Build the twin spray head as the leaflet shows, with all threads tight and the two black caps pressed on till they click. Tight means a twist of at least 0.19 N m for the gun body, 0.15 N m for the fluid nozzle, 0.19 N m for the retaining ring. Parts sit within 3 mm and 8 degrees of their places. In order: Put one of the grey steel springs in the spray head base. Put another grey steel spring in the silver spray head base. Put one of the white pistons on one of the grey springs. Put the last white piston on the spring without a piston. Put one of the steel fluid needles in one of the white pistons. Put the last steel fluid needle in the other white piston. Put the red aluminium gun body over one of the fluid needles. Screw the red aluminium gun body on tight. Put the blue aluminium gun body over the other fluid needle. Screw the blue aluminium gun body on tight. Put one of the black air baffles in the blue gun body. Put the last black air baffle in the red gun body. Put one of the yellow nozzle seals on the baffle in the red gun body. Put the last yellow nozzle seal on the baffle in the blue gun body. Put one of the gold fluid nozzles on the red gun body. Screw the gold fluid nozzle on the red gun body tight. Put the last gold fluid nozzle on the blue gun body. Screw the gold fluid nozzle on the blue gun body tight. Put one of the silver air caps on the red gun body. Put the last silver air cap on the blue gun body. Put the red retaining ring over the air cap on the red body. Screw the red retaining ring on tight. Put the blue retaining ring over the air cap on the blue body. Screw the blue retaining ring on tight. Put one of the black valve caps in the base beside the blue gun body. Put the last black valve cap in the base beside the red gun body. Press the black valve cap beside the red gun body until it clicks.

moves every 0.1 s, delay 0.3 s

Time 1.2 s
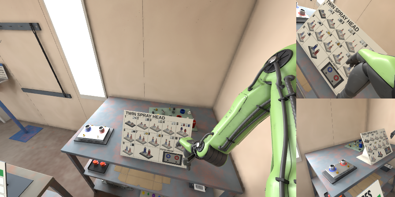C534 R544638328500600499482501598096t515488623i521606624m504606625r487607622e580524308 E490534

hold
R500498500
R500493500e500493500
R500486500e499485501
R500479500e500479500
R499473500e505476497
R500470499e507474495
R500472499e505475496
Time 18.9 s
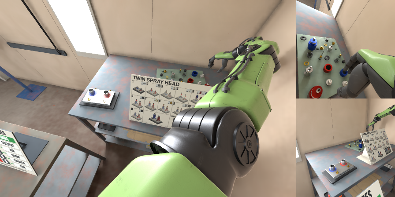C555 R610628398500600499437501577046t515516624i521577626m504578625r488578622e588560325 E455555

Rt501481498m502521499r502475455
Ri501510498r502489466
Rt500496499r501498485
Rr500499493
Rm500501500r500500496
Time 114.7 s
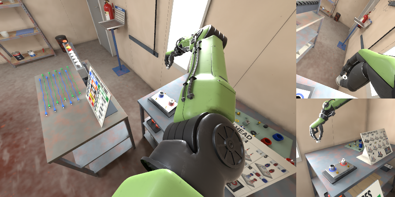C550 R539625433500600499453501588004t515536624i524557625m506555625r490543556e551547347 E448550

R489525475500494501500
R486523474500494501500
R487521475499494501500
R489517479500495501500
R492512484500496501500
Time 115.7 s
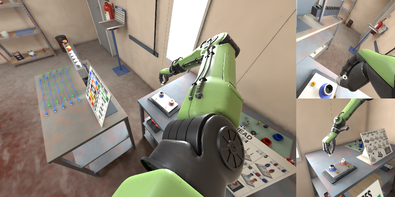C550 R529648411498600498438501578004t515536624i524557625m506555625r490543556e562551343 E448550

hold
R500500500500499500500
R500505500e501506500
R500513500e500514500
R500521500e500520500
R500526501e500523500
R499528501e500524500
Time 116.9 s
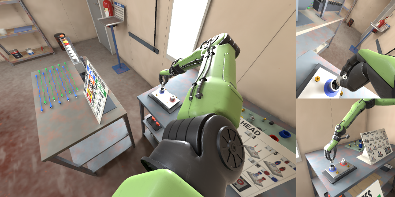C550 R529649411499600498438501578004t515536624i524557625m506555625r490543556e562550343 E448550

hold
hold
R500502499
R501503498
hold
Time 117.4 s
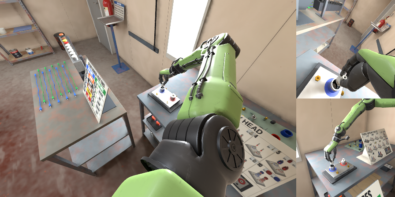C550 R529648411498600498438501578004t515536624i524557625m506555625r490543556e562551343 E448550

Ri498495498m500497499
R499500499
hold
hold
R500504500e500505500
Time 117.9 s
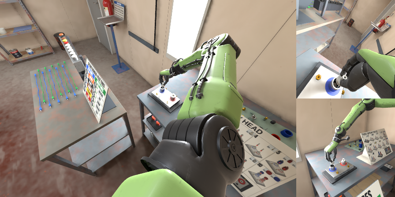C550 R530649411498600498438501578004t515536624i524557625m506555625r490543556e562551342 E448550

R500510500e500511500
R500513500e500514500
R500510500e500510500
hold
hold
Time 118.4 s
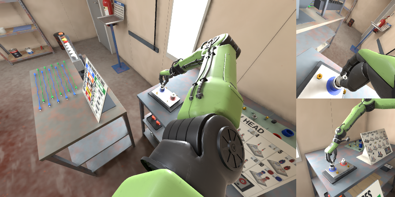C550 R530649411498600498438501578004t515536624i523557625m506555625r490543556e563551342 E448550

hold
R500501500
R500506500e500506500
R500509500e500509500
R499508500e500508500
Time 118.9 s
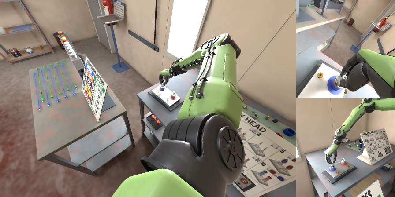C550 R530649411498600498438501578004t515536624i523557625m506555625r490543556e563551342 E448550

hold
R500502498
hold
hold
Rt500505499i500497499m500498499
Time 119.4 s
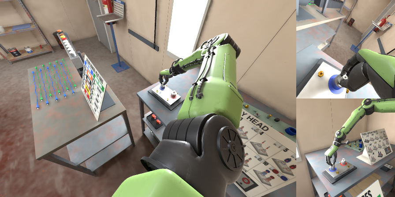C550 R529649411498600498438501578005t515536624i523557625m506555625r490543556e562551342 E448550

Rt500502500i500499500m500499500
Rt500499500i500501500m500501500
Rt500498500i500502500m500502500
Rt500497500i500503500m500504500
Rt500496500i500504500m500505500
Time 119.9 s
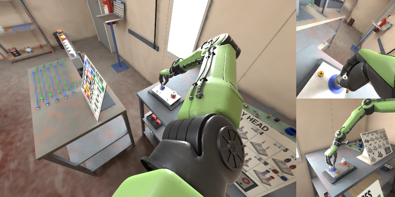C550 R530649411498600498437501578006t515535625i524557625m506555626r490543556e563551342 E448550

Rt500494500i500507500m500510500r500498504
Rm500508500r500499505
Rm500505500r500499506
Rm500501500r500499506
hold
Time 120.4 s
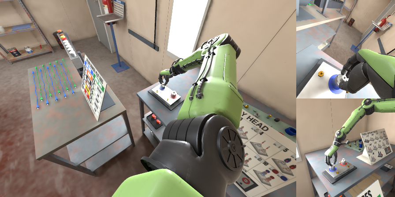C550 R530649411498600498437501578019t515529624i524564625m506564625r490542558e563551342 E448550

Rr500499503
hold
hold
R500498499
R500492499e500492500
R500485499e500485500
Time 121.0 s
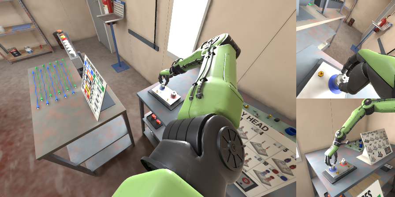C550 R530649411498600498437501578024t515527624i524566625m506567625r490540566e563551342 E448550

R499477499e500480500
R499471499e500477500
R500470499e500476500
R501473499e500477500
R501474498e500477500
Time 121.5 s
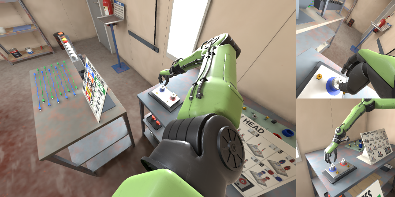C550 R529649411498600498437501578024t515527624i524566625m506567625r490540566e563553342 E448550

R500474498e500477500
R500475498e500477500
R500477497e500477500
R500483497e501480500
R500491498
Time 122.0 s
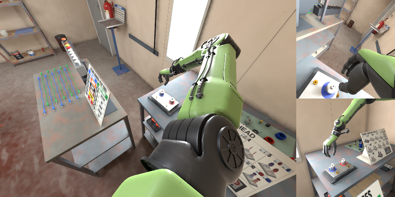C550 R529648411498600497437501578024t515527624i524566625m506567625r490540566e562553342 E448550

hold
hold
R500500501
hold
hold
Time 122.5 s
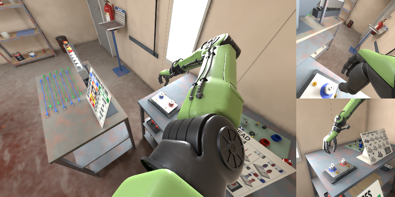C550 R530649411498600498438501578024t515527624i524566625m506567625r490540566e563551342 E448550

B500500495
B500500485
B500500472
R502500500 B500500459
B500500448
R502500499 B500500439
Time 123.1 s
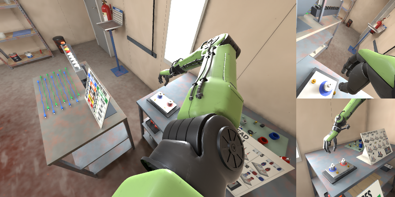C550 R530649411499600498438501578024t515527624i524566625m506567625r490540566e562551343 E448550

B500500432
R501499500 B500500426
R501499500 B500500422
R501500499500501500500 B500500419
B500500418
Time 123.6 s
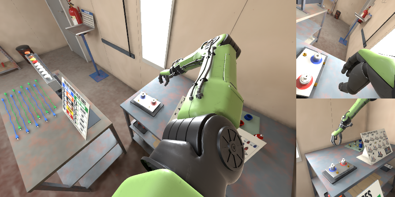C550 R530649411498600498438501578024t515527624i524566625m506567625r490540566e560552343 E448550

B500500419
B500500423
B500500428
R499499500 B500500436
B500500445
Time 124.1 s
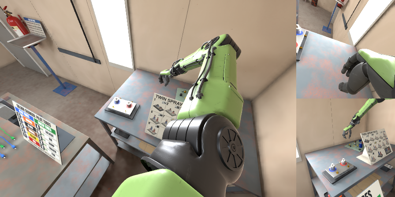C550 R530649411498600497438501579024t515527624i524566625m506567625r490540566e559552343 E448550

R498499500 B500500455
B500500465
B500500478
R498499499 B500500490
R497499499500499500500
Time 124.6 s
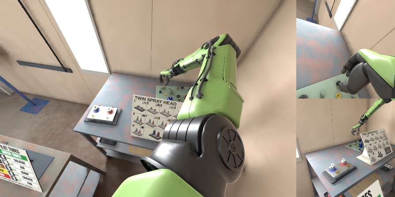C550 R530649411498600498438501579024t515527624i524566625m506567625r490540566e561552343 E448550

hold
hold
hold
hold
R505502500500502500500
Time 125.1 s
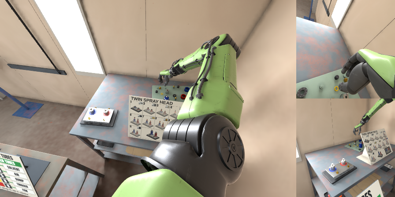C550 R530649410498600498437501578024t515527624i524566625m506567625r490540566e563551342 E448550

R510505500500504500500
R518509500500507500500
R524511499500509500500
R529514498500511500500
R533515498500513499500
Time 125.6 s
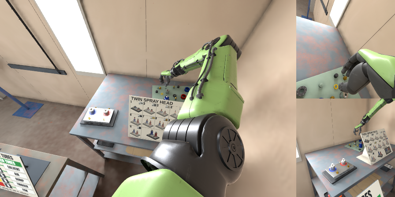C550 R532650411498600498440501580024t515527624i524566625m506567625r490540566e564552342 E448550

R535515497501513499500
R534514496501513499500
R530513495500511499500
R526511495500510499500
R520509495501507499500
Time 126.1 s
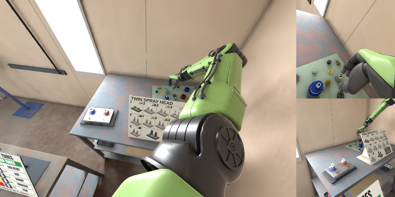C550 R549658410498600499459501591024t515527624i524566625m506567625r490540566e570557338 E448550

R514505496501505499500
R507502498
hold
hold
hold
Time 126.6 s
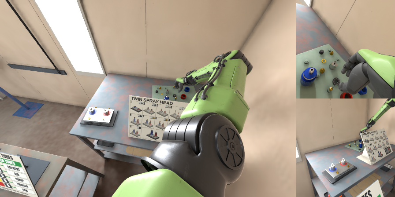C550 R560662408499600500472500596024t515527624i524566625m506567625r490540566e574561335 E448550

hold
R500500499
R500502499
R500509499e500508500
R500516500e499516501
R500520501e499519501
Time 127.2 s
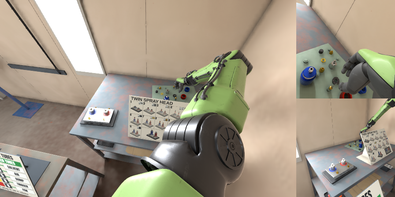C550 R560662408500600500472500596024t515527624i524566625m506567625r490540566e574561335 E448550

R500516501e499516501
R499508500e499508501
hold
hold
hold
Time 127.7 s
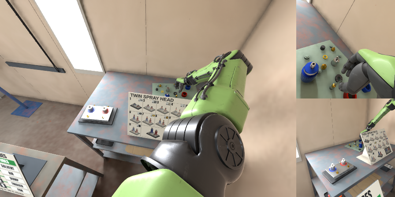C550 R560662407500600499472501596024t515527624i524566625m506567625r490540566e574561335 E448550

hold
R502501499
R502502499
R502501499
hold
